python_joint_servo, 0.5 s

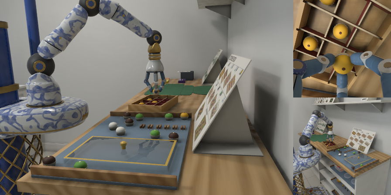R joints -25 36 3 88 -2 57 45, 518 237 96, 0 0 -100, 96 -29 0, 27, tips 0 -20 146, 20 11 146, -19 11 146. Torso joints 505. Base. Camera 729 -1019 307, -20 96 -19, 98 19 -4
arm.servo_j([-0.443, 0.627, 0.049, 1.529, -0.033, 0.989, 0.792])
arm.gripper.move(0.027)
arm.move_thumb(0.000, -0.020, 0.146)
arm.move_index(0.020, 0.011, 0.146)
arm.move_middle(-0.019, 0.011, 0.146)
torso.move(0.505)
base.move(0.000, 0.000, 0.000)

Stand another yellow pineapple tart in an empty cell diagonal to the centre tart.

arm.servo_j([-0.511, 0.863, 0.064, 1.149, -0.055, 1.123, 0.789])
arm.gripper.move(0.013)
arm.move_thumb(0.000, -0.015, 0.144)
arm.move_index(0.012, 0.008, 0.143)
arm.move_middle(-0.011, 0.006, 0.143)
